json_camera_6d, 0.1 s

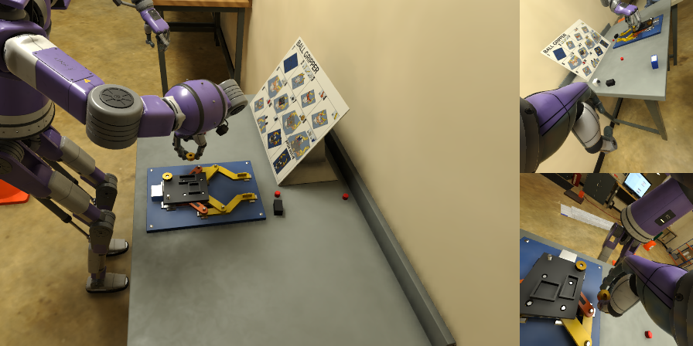R -195 -51 970, -9 70 71, -99 -15 3, 17, tips 15 30 124, 23 62 125, 6 62 125, -10 42 56. L -383 -462 1293, -11 71 70, -83 -45 33, 17, tips 17 -25 107, 17 -69 108, 6 -44 74, -10 -40 66. Base. Camera 1575, 10 -71 -70
{"right": {"position": [-0.195, -0.051, 0.970], "rotation": [-0.124, 0.700, -0.703, -0.988, -0.150, 0.025], "gripper": 0.017, "thumb": [0.015, 0.030, 0.124], "index": [0.023, 0.062, 0.125], "middle": [0.006, 0.062, 0.125], "ring": [-0.010, 0.042, 0.056]}, "left": {"position": [-0.383, -0.462, 1.293], "rotation": [-0.550, 0.539, -0.637, -0.828, -0.452, 0.332], "gripper": 0.017, "thumb": [0.017, -0.025, 0.107], "index": [0.017, -0.069, 0.108], "middle": [0.006, -0.044, 0.074], "ring": [-0.010, -0.040, 0.066]}, "base": [0.000, 0.000, 0.000]}

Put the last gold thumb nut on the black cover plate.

{"right": {"position": [-0.210, -0.019, 0.930], "rotation": [0.137, 0.709, -0.692, -0.986, 0.033, -0.162], "gripper": 0.003, "thumb": [0.017, 0.049, 0.117], "index": [0.022, 0.052, 0.122], "middle": [0.005, 0.053, 0.122], "ring": [-0.010, 0.042, 0.056]}, "left": {"position": [-0.383, -0.462, 1.293], "rotation": [-0.550, 0.540, -0.637, -0.828, -0.452, 0.332], "gripper": 0.017, "thumb": [0.018, -0.024, 0.106], "index": [0.017, -0.069, 0.108], "middle": [0.006, -0.044, 0.075], "ring": [-0.010, -0.041, 0.065]}, "base": [0.000, 0.000, 0.000]}
